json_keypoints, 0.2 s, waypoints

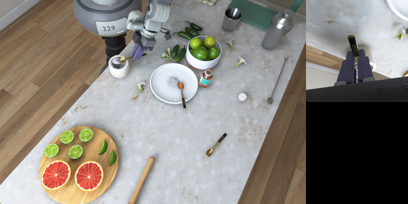R 361 76 73, 6 -42 -91, 99 14 0, 11. Camera 997 1 839, -46 11 -88, 22 98 1
{"arm": {"points": [354.2, 127.0, 181.9, 345.8, 74.3, 73.4, 376.0, 78.5, 73.3]}}

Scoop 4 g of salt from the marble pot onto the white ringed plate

{"arm": {"points": [349.7, 150.4, 169.2, 350.6, 75.9, 74.6, 370.4, 78.8, 74.6]}}
